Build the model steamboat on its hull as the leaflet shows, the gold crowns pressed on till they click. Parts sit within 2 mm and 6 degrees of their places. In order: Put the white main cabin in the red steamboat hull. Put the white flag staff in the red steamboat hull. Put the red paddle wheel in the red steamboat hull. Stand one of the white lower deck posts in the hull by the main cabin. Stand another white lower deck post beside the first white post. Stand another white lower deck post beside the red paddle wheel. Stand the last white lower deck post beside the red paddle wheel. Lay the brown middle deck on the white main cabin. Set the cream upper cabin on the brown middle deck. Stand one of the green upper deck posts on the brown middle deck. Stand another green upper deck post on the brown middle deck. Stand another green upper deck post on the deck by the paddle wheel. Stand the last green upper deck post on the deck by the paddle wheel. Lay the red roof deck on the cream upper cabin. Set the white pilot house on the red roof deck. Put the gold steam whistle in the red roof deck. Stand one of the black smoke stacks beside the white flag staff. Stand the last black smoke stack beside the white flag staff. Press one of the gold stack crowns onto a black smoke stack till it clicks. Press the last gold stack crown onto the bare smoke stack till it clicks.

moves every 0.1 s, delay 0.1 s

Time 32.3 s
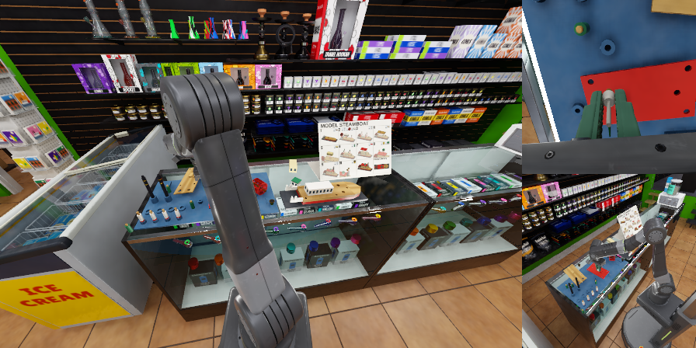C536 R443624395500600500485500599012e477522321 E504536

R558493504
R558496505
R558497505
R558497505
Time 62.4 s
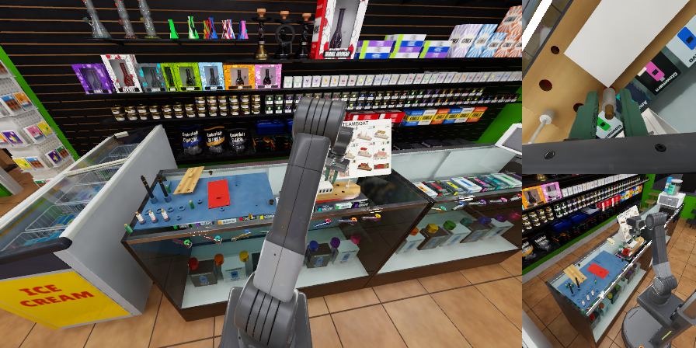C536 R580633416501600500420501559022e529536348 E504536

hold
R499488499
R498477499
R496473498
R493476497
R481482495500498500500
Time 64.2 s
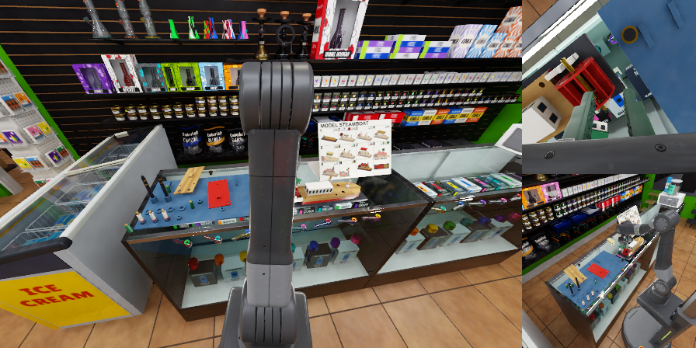C536 R520621400501600501407501536030e502518320 E504536

R444499484499493501500
R444499485499492501500
R444499485500492501500
R444499485500493501500
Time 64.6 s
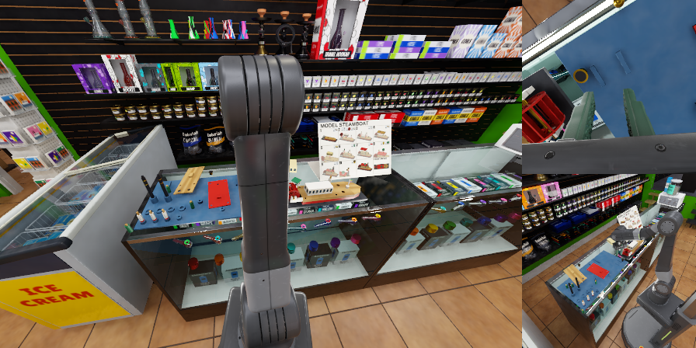C536 R496621394501600500403501526030e496516313 E504536

R444499484500493500500
R444499485500493500500
R444499485500493501500
R444500486500493501500
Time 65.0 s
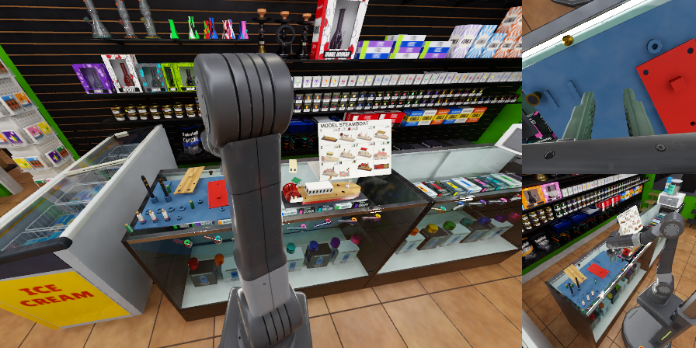C536 R472620387502600501401502516030e491516309 E504536

R444499486500493501500
R444499485499493501500
R444500485499493501500
R444500485500493501500
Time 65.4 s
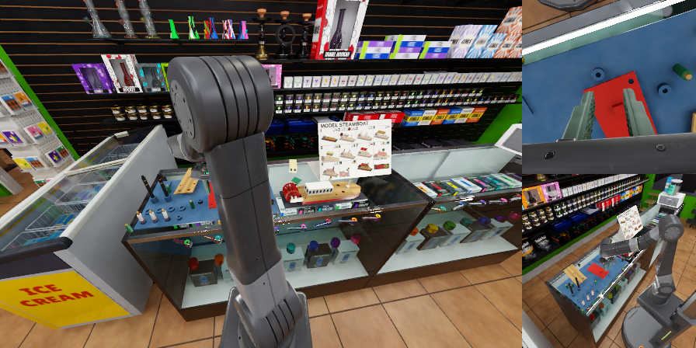C536 R448620381501600501400501505030e484517309 E504536

R444499485500492501500
R444499485500492501500
R445500486500493501500
R448500487499494501500
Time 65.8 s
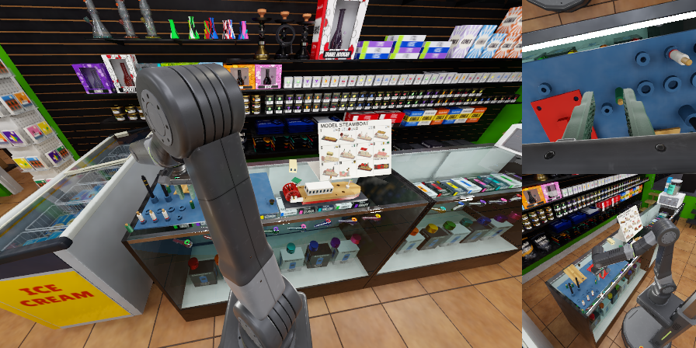C536 R424620375501600501400501494030e475519310 E504536

R454502488499494501500
R466506491500495501500
R479508494
R491505497500499501500
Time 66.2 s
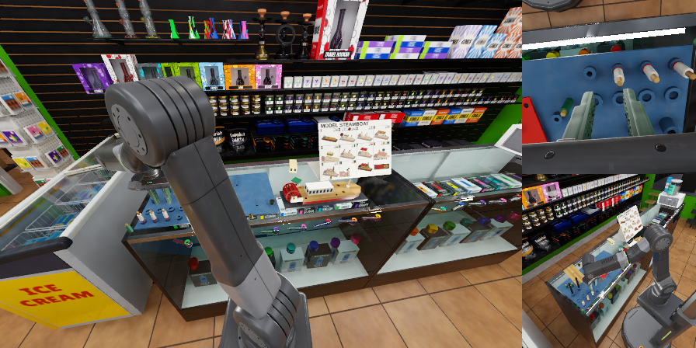C536 R405622370501600501401501486030e465523312 E504536

R498502499
hold
hold
hold
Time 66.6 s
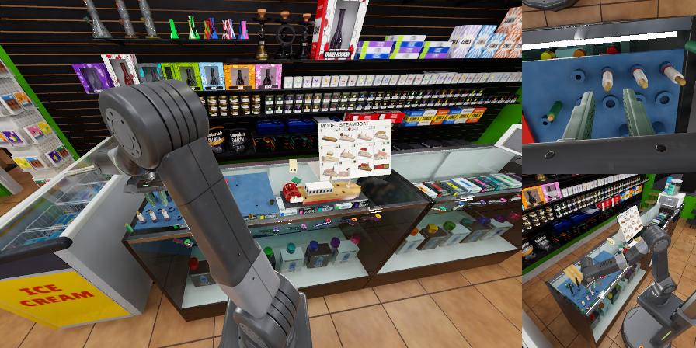C536 R402623369500600500401500485030e463523312 E504536

hold
R502499500
R503499500
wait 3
R501510499
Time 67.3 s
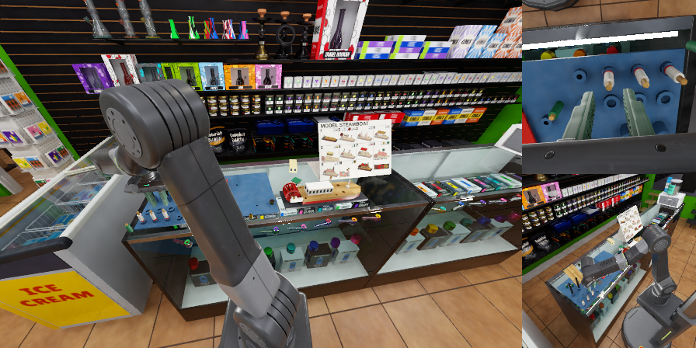C536 R403623369500600500401500485030e463523312 E504536

R501520499
R501527499499500499500
R501526500
R502522500
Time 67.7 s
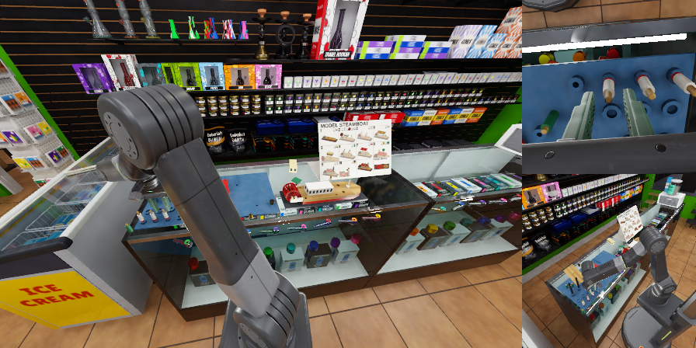C536 R403632369501600500401501485030e460525314 E504536

R502516500
R501508499
R501502499
hold
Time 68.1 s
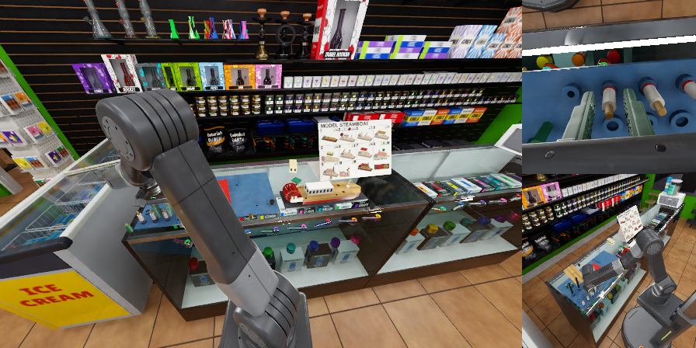C536 R403638369501600500401501485030e457527316 E504536

R501499500500500500476
hold
hold
hold
hold
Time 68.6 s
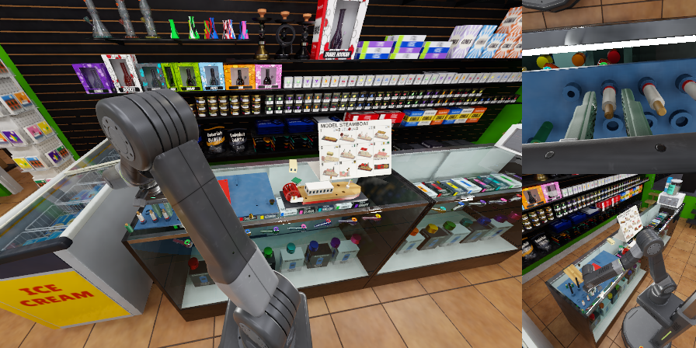C536 R403638369501600500401501485016e457527316 E504536

hold
hold
R501494499
R501489499
R501485499
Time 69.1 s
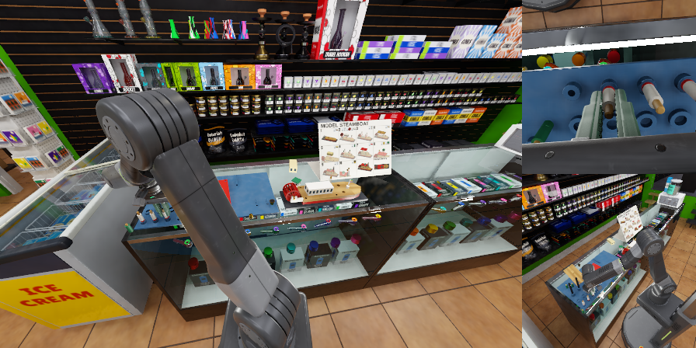C536 R403636369501600500401501485012e457527316 E504536

R501485500
R501490500
hold
hold
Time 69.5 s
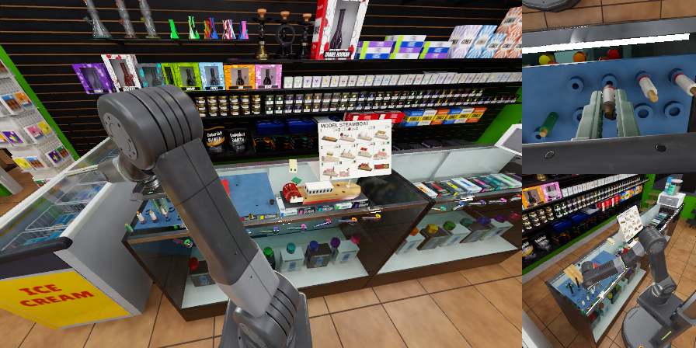C536 R403632369501600500401501485012e459525314 E504536

hold
R505489500500499501500
R511478501
R522474503501499500500
R531477505500498499500
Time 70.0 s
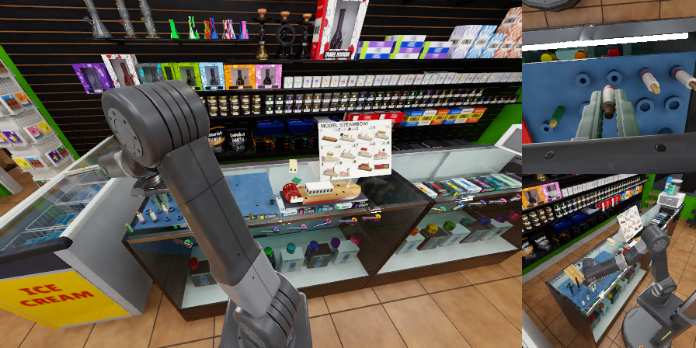C536 R406626370500600500401500484012e463524313 E504536

R542482506500498500500
R551486508500498500500
R556491509500498500500
R557494509500498499500
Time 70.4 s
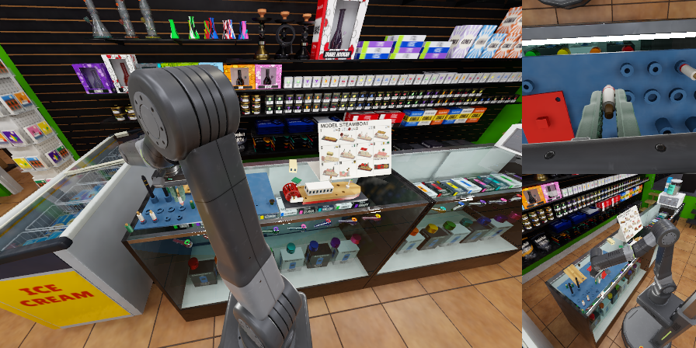C536 R424619373500600500402500481012e475519309 E504536

R558496509500498499500
R558497509500498499500
R558498509500498500500
R558498509500498500500
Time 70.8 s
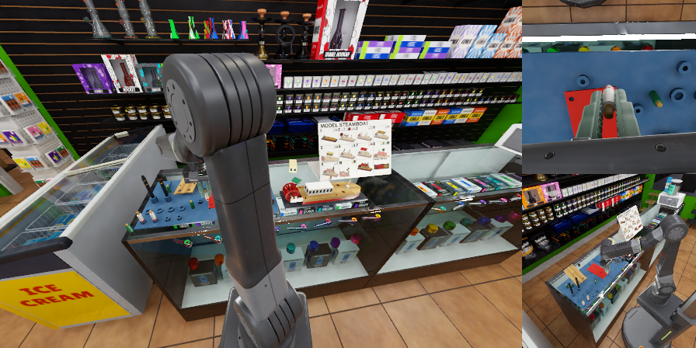C536 R448618377500600500402500478012e486516305 E504536

R558498509500498499500
R557498509501497499500
R557498509
R558497509500498499500
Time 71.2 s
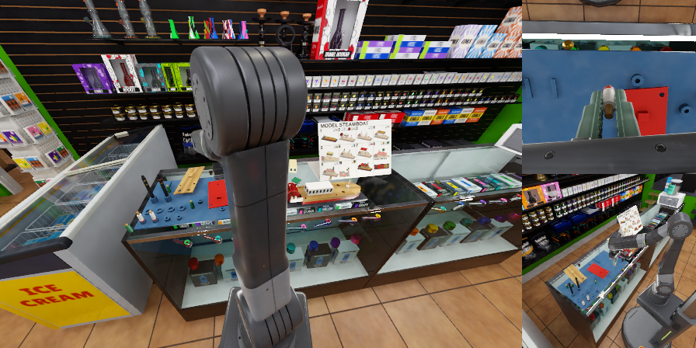C536 R472617380499600500403499474012e493514302 E504536

R558498510500498499500
R557498510500498499500
R557497510500498499500
R558497510500497499500
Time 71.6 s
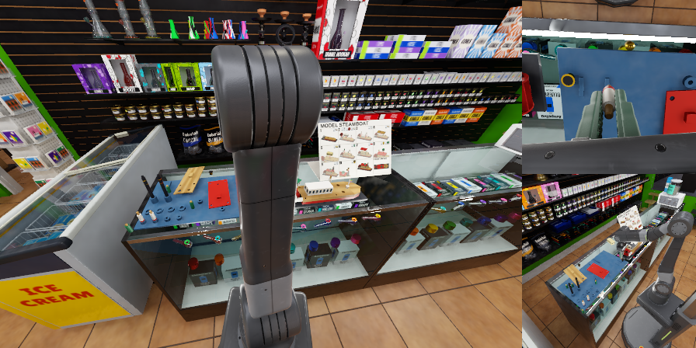C536 R497616384499600500404499472012e498514302 E504536

R558498510
R558498510500498499500
R557498510500498499500
R557498509501498499500
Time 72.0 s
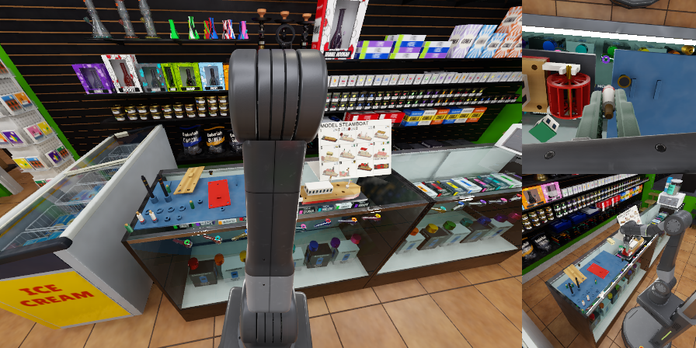C536 R521615388499600500405499468012e501515307 E504536

R558498509501498499500
R558498509500497499500
R557498510
R557499510500498499500
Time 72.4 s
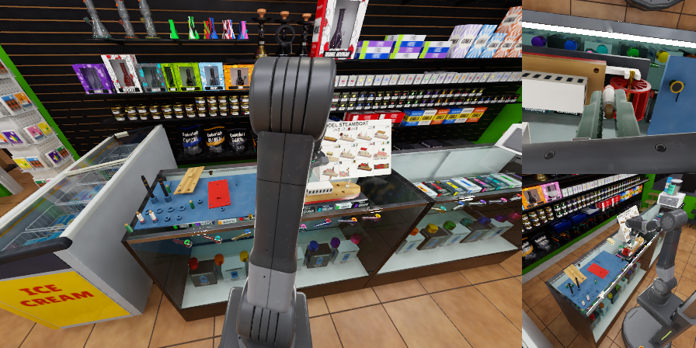C536 R545614392499600500406500465012e508517315 E504536

R557501510500498499500
R556504509500498499500
R552508508500498499500
R546512507500498500500
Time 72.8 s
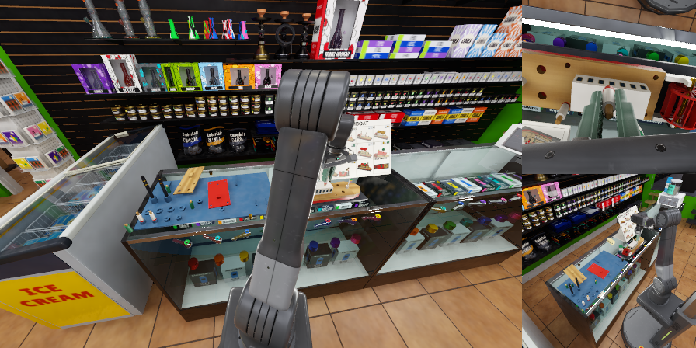C536 R569615396500600500407500462012e517521325 E504536

R534518506500498500500
R523522504
R512522501501499499500
R504518499
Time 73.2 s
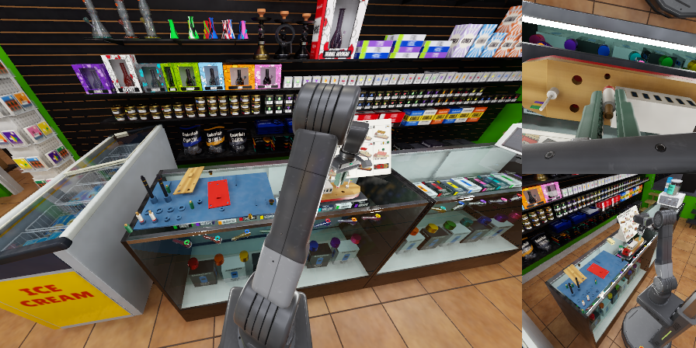C536 R582624398499600499408499460012e527527334 E504536

R499510499
hold
hold
R499499499
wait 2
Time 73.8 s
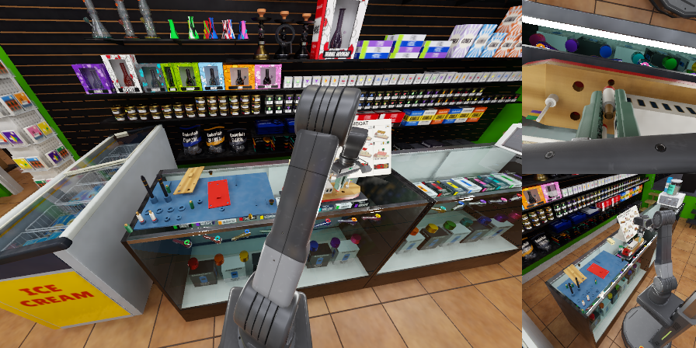C536 R583628398500600500408500460012e528528335 E504536

R498499499
R497499499
hold
hold
hold
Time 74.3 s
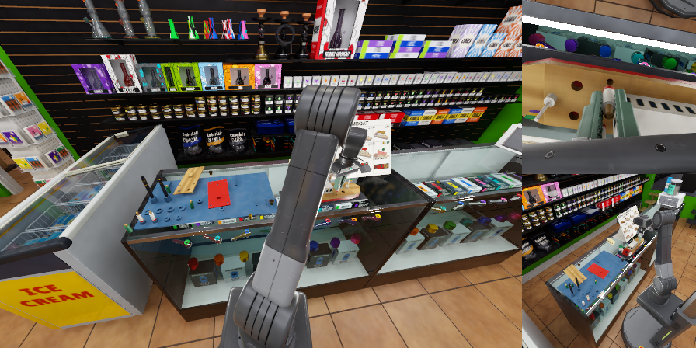C536 R583628398500600500408500460012e528528335 E504536

R499502497
R499505495499500499500
R499506496
R499505498
R499505499
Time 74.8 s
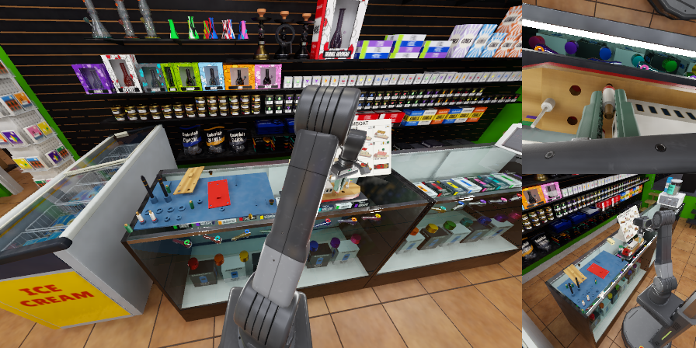C536 R583630397501600499408500460012e528528336 E504536

R499504499
R499504499
R499505499
hold
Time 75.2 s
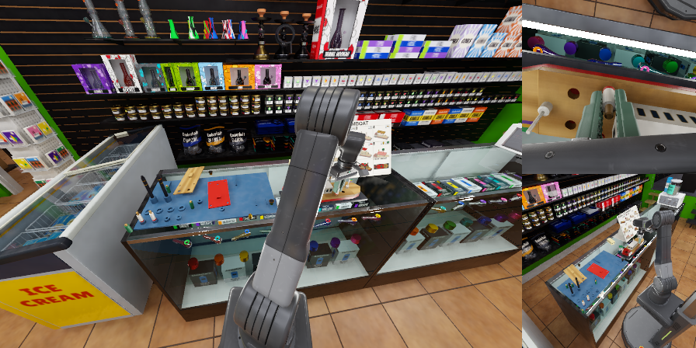C536 R583632397501600499408500460012e529529336 E504536

hold
hold
R499499499500500500515
R499499499500500500509
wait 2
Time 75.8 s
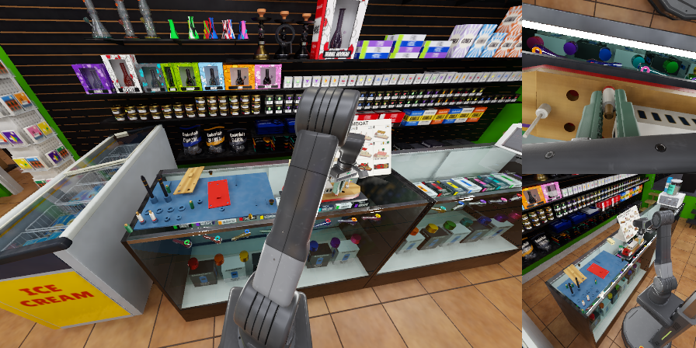C536 R583633397501600499408500460012e529529337 E504536

hold
hold
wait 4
R499488498
R499477498
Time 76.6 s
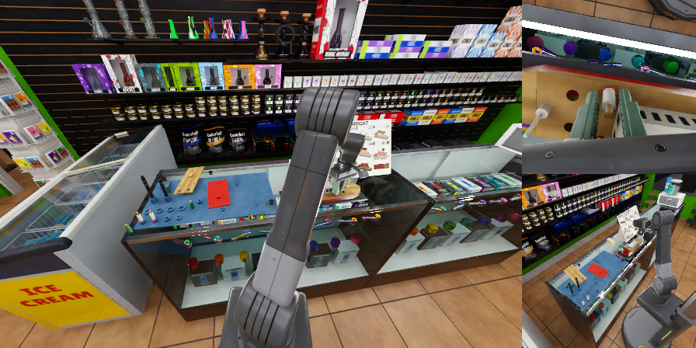C536 R583633397501600499408500460021e529529337 E504536

R497473498
R493477498
R482483497
R469489495
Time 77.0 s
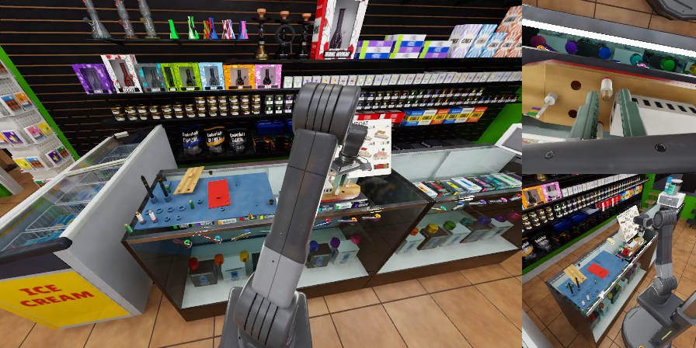C536 R581623397501600499408500460021e526527333 E504536

R456495492
R447497490501500500508
R443498490
R442499489
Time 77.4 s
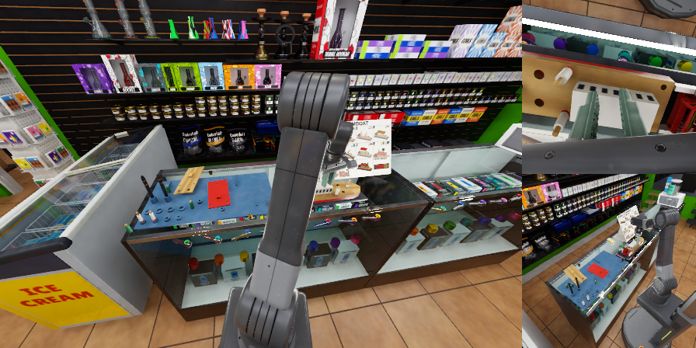C536 R565621395501600500408501460021e517522326 E504536

R443500490
R443499490
R443499490
R443499490
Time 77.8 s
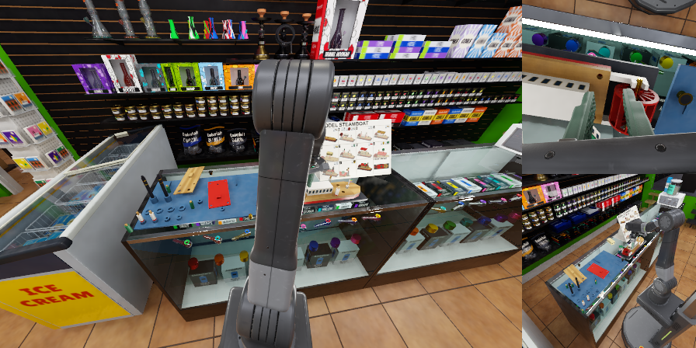C536 R540621391501600500408501460029e507517317 E504536

R443500490
R443500490
R443500490
R443499491
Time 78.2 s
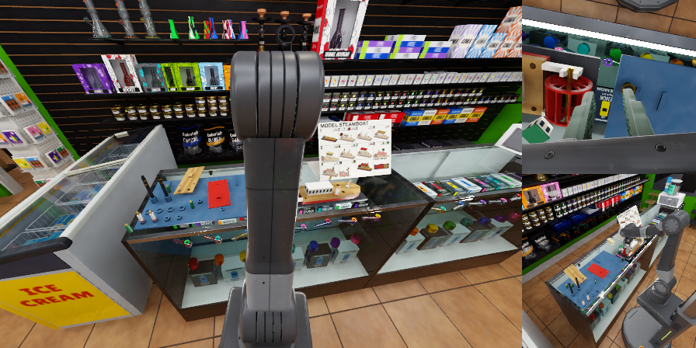C536 R516621387501600500408501460029e501515309 E504536

R442499491
R442500491
R443500491
R443500491
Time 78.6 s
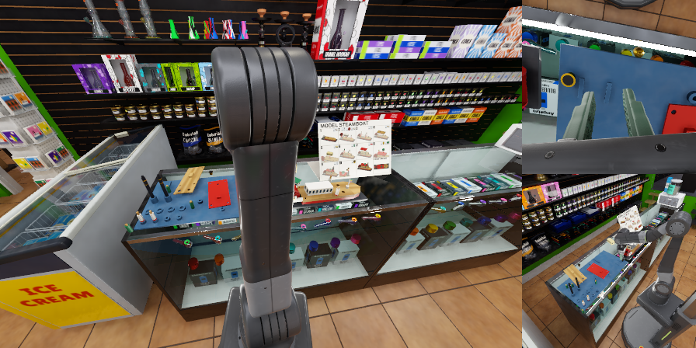C536 R492621383501600500408501460029e497514304 E504536

R443499491
R443499491
R443500491
R443500491
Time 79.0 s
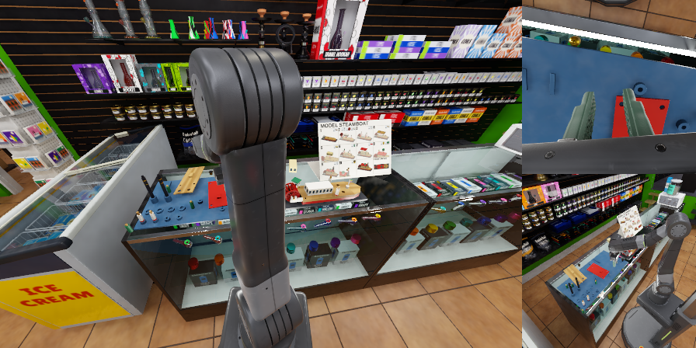C536 R468621379501600500408501460029e492515304 E504536

R443500491
R442499492
R442500492
R443500491500500501500
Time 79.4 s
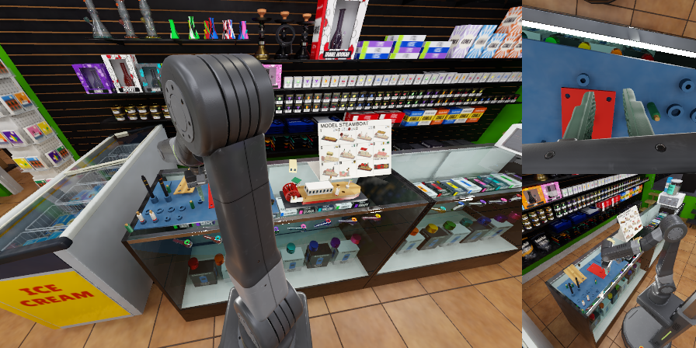C536 R443621376501600500408501460029e484516307 E504536

R443500491
R443499492
R443500492
R444500492
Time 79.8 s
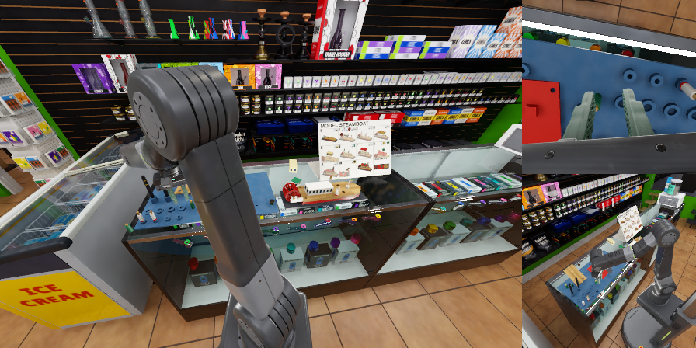C536 R419621372501600500408501460029e473519310 E504536

R448501492
R454502492
R466506494
R479508496
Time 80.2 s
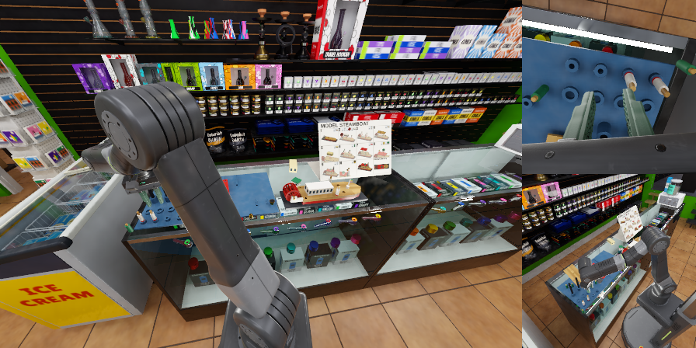C536 R397621369501600500408501460029e460525312 E504536

R491506498
hold
R501499500
hold
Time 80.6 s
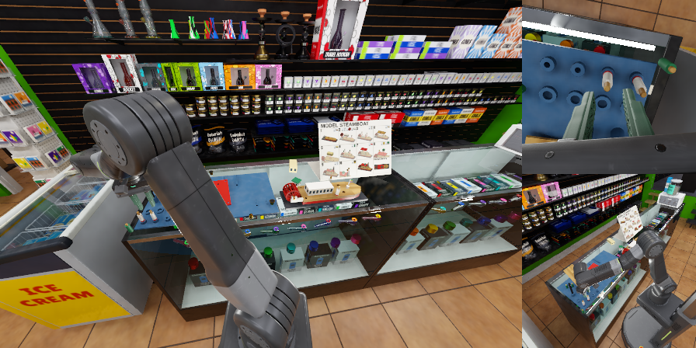C536 R391624368501600500408501460029e455527313 E504536

R501501500
R502509500
R503518500500500501500
R502524500
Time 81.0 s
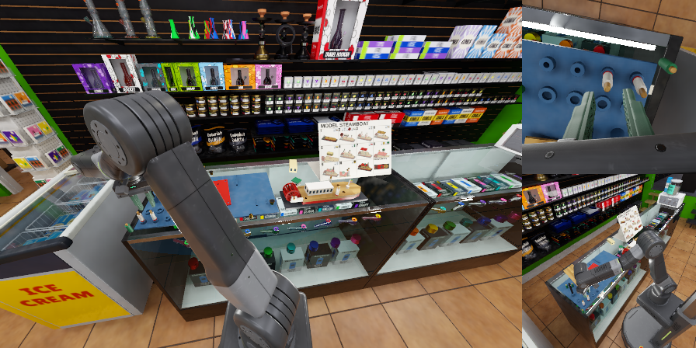C536 R391625368501600500408501460029e455527314 E504536

R502526500
R501522500
R501515500
R501507499
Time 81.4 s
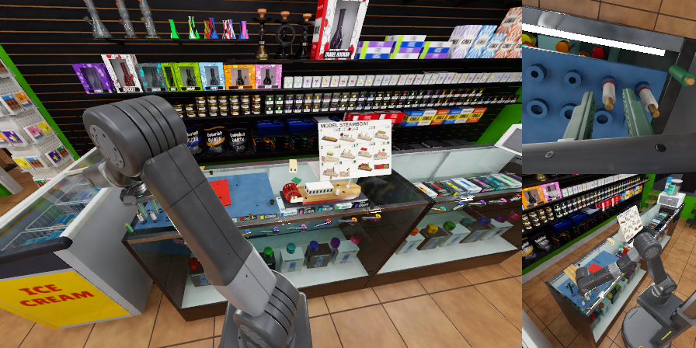C536 R391636368500600500408500460029e452530316 E504536

R501502499
hold
R501499500500500500477
hold
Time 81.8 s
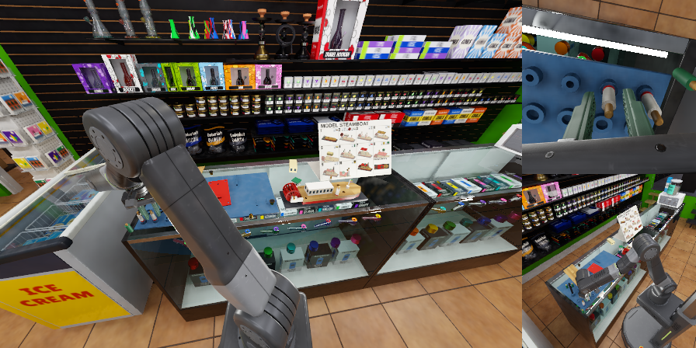C536 R391638368500600500408500460029e451530316 E504536

hold
hold
R501498499
R501494499
